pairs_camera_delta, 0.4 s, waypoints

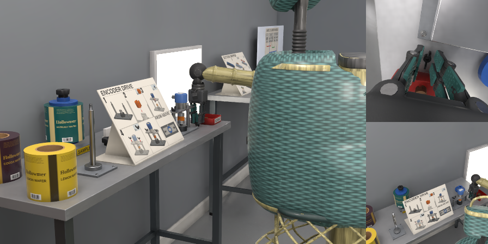R 71 -13 2400, -1 98 20, -86 -11 50, 24. Camera 519, 0 -98 -21

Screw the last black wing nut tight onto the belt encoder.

position x=+0 y=+3 z=+2 rotation rx=+0.0 ry=+0.0 rz=+0.1
